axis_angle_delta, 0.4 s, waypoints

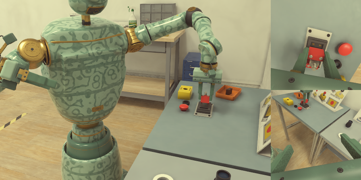R 452 -266 1100, 24 85 -47, 94 -7 35, 110. L 501 346 924, -1 1 -100, -80 -60 0, 33. Base. Camera 1137 -410 1345, -78 50 -38, 54 84 -2

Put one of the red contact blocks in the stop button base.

right position: 0.0 0.0 0.0
left position: 0.0 0.0 -1.6; rotation: -0.30 -0.87 -0.39 0.4; gripper: 2.0
base: 0.0 0.0 0.0
